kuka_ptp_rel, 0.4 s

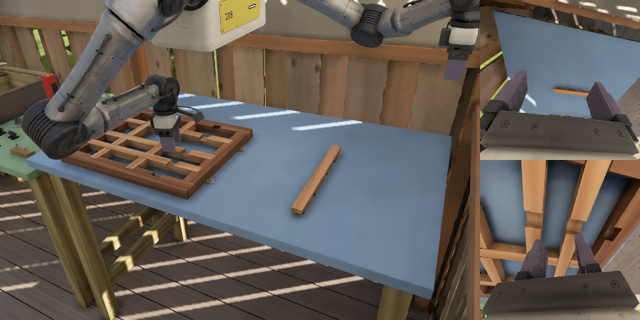R joints -36 35 -83 131 -31 -91 61, -117 -99 931, 0 0 -100, 37 -93 0, 44. L joints 54 24 -41 88 52 -115 41, 583 188 1147, 0 0 -100, 0 -100 0, 94. Torso joints 529. Camera 559 -871 1465, -42 74 -52, 88 47 -5

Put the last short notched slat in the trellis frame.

R: PTP_REL {A1 14.70, A2 -4.91, A3 3.86, A4 3.56, A5 16.09, A6 -9.30, A7 -22.89}
L: PTP_REL {A1 -0.03, A2 -0.02, A3 -0.02, A4 -0.02, A5 -0.03, A6 0.05, A7 0.00}
